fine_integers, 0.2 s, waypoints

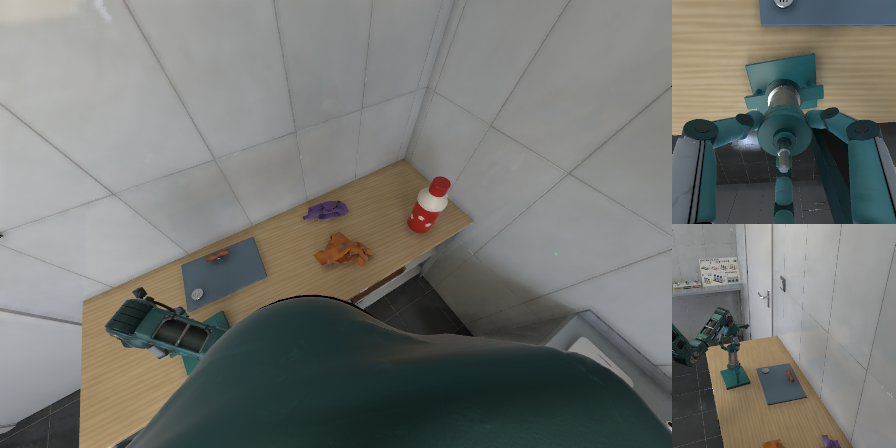R 334 394 218, 0 0 -100, -37 -93 0, 51, tips 0 -34 151, 30 17 152, -28 16 152. Base. Camera 97 -22 924, 52 -18 -84, -32 -95 0
33403,39368,21755,30808,-5981,46,5105,0,-3400,15142,3017,1742,15169,-2827,1632,15162,0,0,0

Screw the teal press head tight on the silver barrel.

33339,39189,21744,30743,-6220,41,3619,0,-1260,14329,185,123,13856,-86,66,13859,-2,-2,4
